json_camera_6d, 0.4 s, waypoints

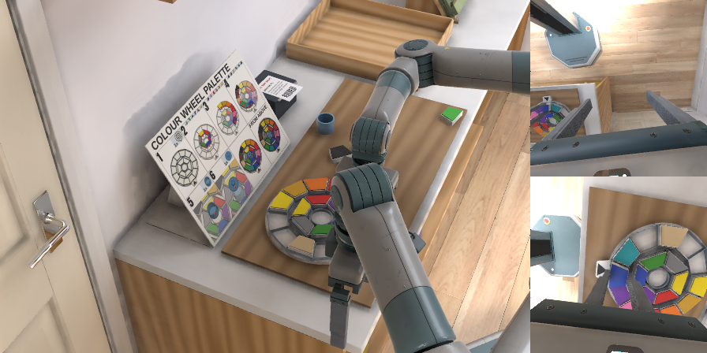R 225 105 1698, 3 73 68, -89 -29 34, 40. L 140 210 1188, 3 73 68, -38 64 -67, 128. Base. Camera 1302, -3 -73 -68
{"right": {"position": [0.225, 0.105, 1.698], "rotation": [-0.446, 0.620, -0.645, -0.894, -0.286, 0.343], "gripper": 0.040}, "left": {"position": [0.140, 0.210, 1.188], "rotation": [0.926, 0.239, -0.293, -0.377, 0.640, -0.669], "gripper": 0.128}, "base": [0.000, 0.000, 0.000]}

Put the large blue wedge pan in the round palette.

{"right": {"position": [0.224, 0.116, 1.707], "rotation": [-0.448, 0.620, -0.644, -0.894, -0.288, 0.345], "gripper": 0.032}, "left": {"position": [0.140, 0.211, 1.188], "rotation": [0.926, 0.239, -0.294, -0.377, 0.640, -0.669], "gripper": 0.128}, "base": [0.000, 0.000, 0.000]}
